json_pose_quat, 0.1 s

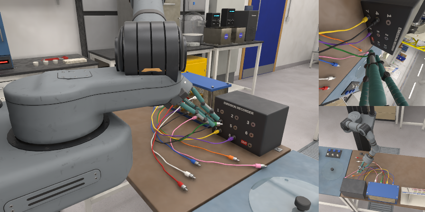R 569 127 125, 56 -52 -64, 82 42 38, 16. Base. Camera -1 -369 473, 53 76 -37, 82 -57 0
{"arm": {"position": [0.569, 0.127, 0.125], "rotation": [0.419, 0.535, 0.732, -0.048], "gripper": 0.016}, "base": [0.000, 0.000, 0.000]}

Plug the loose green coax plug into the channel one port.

{"arm": {"position": [0.582, 0.139, 0.144], "rotation": [0.422, 0.445, 0.790, 0.002], "gripper": 0.000}}
